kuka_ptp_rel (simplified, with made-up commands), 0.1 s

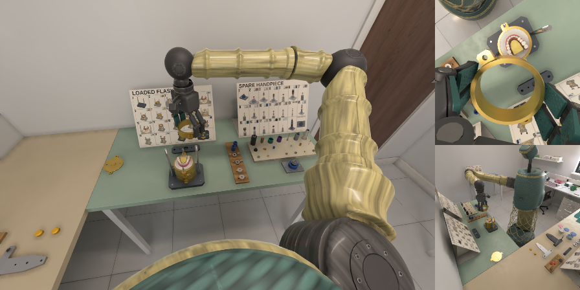R joints 112 59 80 121 104 92 -46, 612 -244 1041, 0 -1 -100, 95 30 0, 90. Torso joints 597. Base. Head -33 44. Camera 119 -46 1449, 60 -40 -70, -55 -83 0

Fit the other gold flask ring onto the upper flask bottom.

PTP_REL {A1 -0.50, A2 -1.21, A3 -0.49, A4 0.75, A5 -0.56, A6 -1.20, A7 1.76}
GRIP(79.8)
